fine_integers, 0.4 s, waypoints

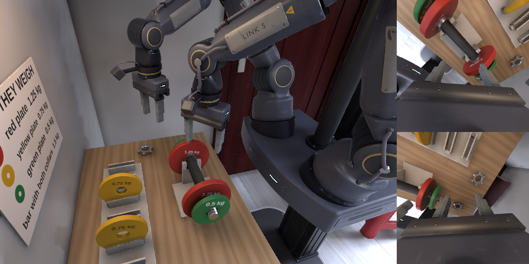R 485 -169 188, 0 1 -100, 47 -88 -1, 57. L 377 -15 171, 0 0 -100, 66 -75 0, 77. Base. Camera 542 418 521, -27 -78 -57, -95 30 4
48501,-16911,18791,-30416,-7635,3,5679,37683,-1485,17097,-29354,-11149,-42,7668,0,0,0

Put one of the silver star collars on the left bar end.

52045,-20198,19595,-29450,-10772,-29,7596,35902,-11981,17232,-25415,-18439,-3,7648,-14,-4,-1
